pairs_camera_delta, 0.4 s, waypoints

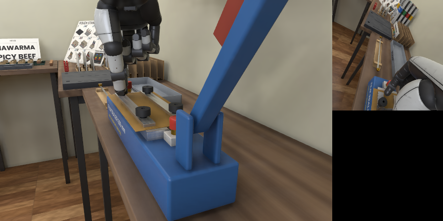R -88 -57 491, 1 95 31, -3 -31 95, 16, tips 21 41 176, 22 93 178, 9 63 98, -14 59 87, -30 56 79. Base. Camera 205, 0 -95 -31

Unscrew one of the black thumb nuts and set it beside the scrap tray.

position x=+0 y=+5 z=+1 grip=+2 thumb thumb_x=+0 thumb_y=-2 thumb_z=+1 index index_x=-1 index_y=+1 index_z=+0 middle middle_x=+0 middle_y=+0 middle_z=+5 ring ring_x=+0 ring_y=+1 ring_z=+5 little little_x=+0 little_y=-1 little_z=+4 | base forward=+0 left=+0 turn_left=+0.0
